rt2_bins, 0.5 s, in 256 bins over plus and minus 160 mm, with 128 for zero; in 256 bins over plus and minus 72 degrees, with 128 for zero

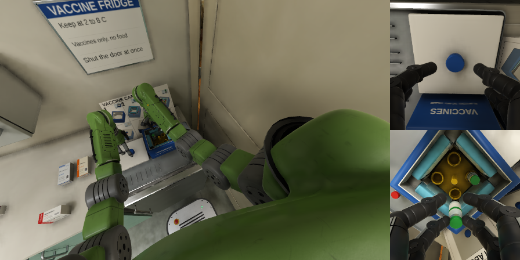R 606 -28 1022, 0 0 -100, 71 70 0, 20, tips 18 -18 146, 18 18 147, -18 16 150, -18 -14 150. L 590 182 968, 0 0 -100, 100 -1 0, 47, tips 18 31 147, 18 -32 147, -18 -69 147, -18 51 147. Base. Camera 99 -30 1660, 50 -25 -83, -44 -90 0

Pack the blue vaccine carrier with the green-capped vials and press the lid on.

0 127 128 108 128 128 128 215 128 128 128 128 128 128 128 128 128 128 128 128 128 128 128 128 128 128 161 128 128 128 128 128 128 128 128 128 128 128 128 128 128 128
